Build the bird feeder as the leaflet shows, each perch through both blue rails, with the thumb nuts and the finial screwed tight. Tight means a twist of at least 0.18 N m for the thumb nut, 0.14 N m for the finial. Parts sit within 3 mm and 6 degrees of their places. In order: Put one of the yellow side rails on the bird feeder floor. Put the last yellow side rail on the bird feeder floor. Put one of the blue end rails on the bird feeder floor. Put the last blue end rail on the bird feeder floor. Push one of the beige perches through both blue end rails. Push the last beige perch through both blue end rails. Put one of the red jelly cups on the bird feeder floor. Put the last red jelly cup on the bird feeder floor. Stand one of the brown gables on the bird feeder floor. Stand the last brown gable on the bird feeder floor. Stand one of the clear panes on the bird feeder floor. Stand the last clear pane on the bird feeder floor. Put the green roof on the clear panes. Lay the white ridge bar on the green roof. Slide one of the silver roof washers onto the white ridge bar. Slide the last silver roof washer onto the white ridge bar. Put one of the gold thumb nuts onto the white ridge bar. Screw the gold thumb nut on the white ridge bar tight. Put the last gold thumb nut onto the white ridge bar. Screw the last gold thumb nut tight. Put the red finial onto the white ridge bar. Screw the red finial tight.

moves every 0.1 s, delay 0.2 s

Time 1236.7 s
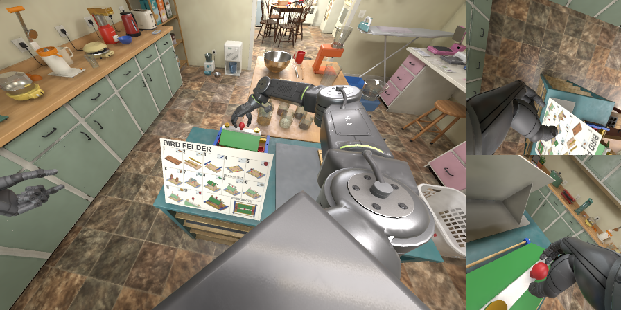C552 R510625392500600500401500490042t513512604i518566605m503567605r489567602l476567592e567560335 L394581292560540569532409525025t513487605i513434606m506463562r492466556l482467550e380535192 E465552

Ri500495500m500495500r500495500l500494500
Rt500504500i500494500m500495500r500496500l500495500
Rt500504500i500494500m500495500r500496500l500495500
Rt500504500i500494500m500495500r500496500l501495500
Rt500504500i500499500m500495500r500496500l501495500
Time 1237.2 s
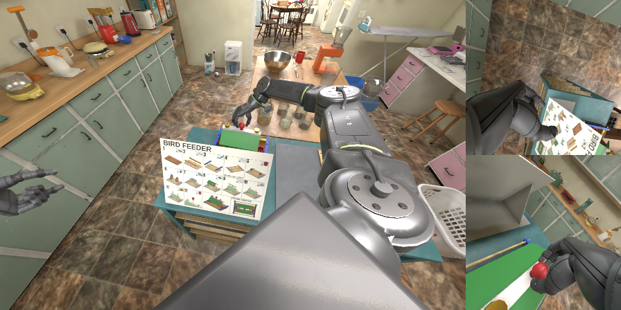C552 R510625392500600500401500490029t513518604i518559606m503560605r489560602l476559592e567560335 L394581292560540569532409525025t513487605i513434606m506463562r492466556l482467550e380535192 E465552

Rt500499500m500495500r500496500l500495500
Rt500504499i499495499m500500499r500494500l500498500
Rt501510498i499492498m500499499l500499500
hold
Rm500497499r500498500l500499500
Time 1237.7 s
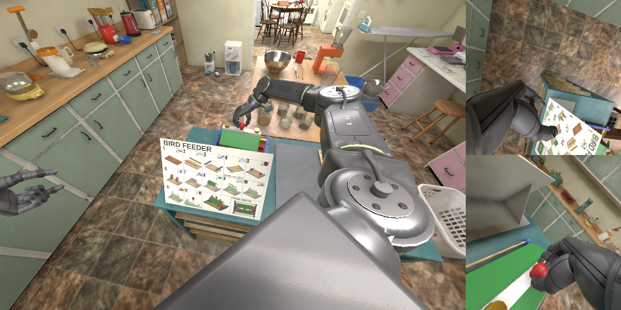C552 R510625392500600500401500490024t513519605i518557606m503555606r489553602l477552592e567560335 L394581292560540569532409525025t513487605i513434606m506463562r492466556l482467550e380535192 E465552

Rt500509498i500492498
Rt500510498
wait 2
R501499499500514500500
R501499499500527500500
R501499499500537500500t501511497i499491498
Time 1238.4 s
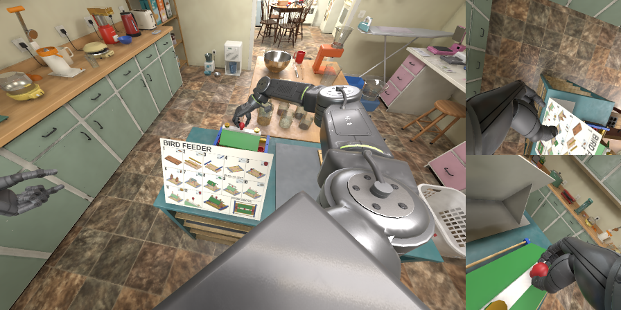C552 R510625392500600500400500491022t513521605i518556606m503556605r489549602l477551592e567560335 L394581292560540569532409525025t513487605i513434606m506463562r492466556l482467550e380535192 E465552

R500499499500537500500t502512497m501496499e520486491
R500499499500526501500t503513497i499490498 Le499502502
R500499499501513501500t502512497i499489497
Ri499490497
hold
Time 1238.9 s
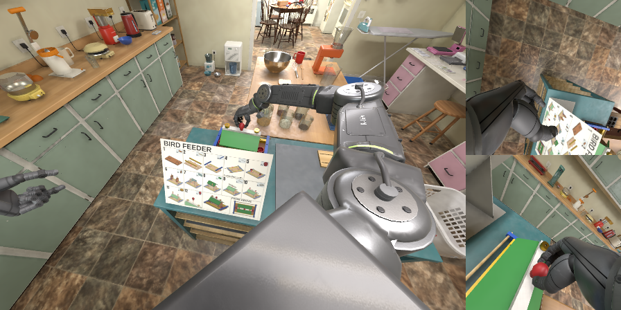C552 R510625392500600500407500536022t512522604i518556606m503556605r489549602l477551592e576556331 L394582292560540569532409525025t513487605i513434606m506463562r492466556l482467550e380535192 E465552

hold
R501500498500514499500
R501500498500528499500
R500500498500537500500
R500499498500537501500
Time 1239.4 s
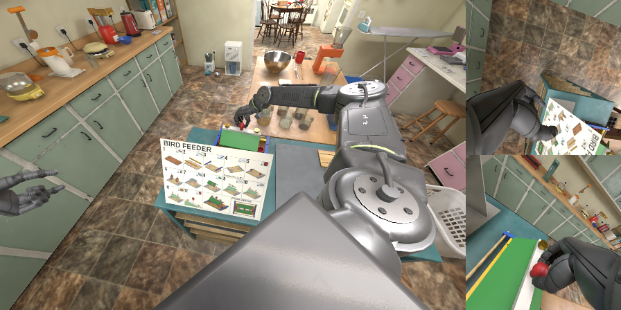C552 R510625392501600500411501546022t512522604i518556606m503556605r489549602l477551592e577556331 L394582292560540569532409525025t513487605i513434606m506463562r492466556l482467550e380536192 E465552

R500499499500526501500e499493501
Rt504512497m500495498
hold
hold
hold
